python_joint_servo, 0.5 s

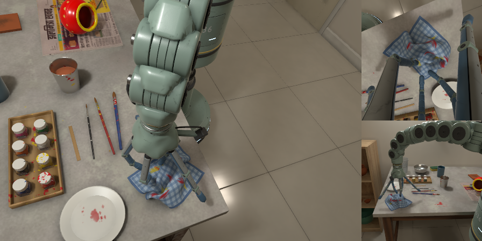R joints 23 27 6 7 -2 24 38, 549 -325 803, -1 0 -100, 29 -96 -1, 36, tips 0 -24 192, 135 -44 169, 14 20 192, -14 19 192, -134 -44 169. Torso joints 147. Camera 795 -426 1368, -51 31 -80, 36 92 13
arm.servo_j([0.406, 0.472, 0.107, 0.115, -0.037, 0.424, 0.667])
arm.gripper.move(0.036)
arm.move_thumb(0.000, -0.024, 0.192)
arm.move_index(0.135, -0.044, 0.169)
arm.move_middle(0.014, 0.020, 0.192)
arm.move_ring(-0.014, 0.019, 0.192)
arm.move_little(-0.134, -0.044, 0.169)
torso.move(0.147)

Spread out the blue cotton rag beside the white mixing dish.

arm.servo_j([0.404, 0.475, 0.109, 0.119, -0.035, 0.413, 0.668])
arm.move_index(0.140, -0.046, 0.164)
arm.move_middle(0.015, 0.020, 0.192)
arm.move_ring(-0.015, 0.020, 0.192)
arm.move_little(-0.140, -0.046, 0.164)
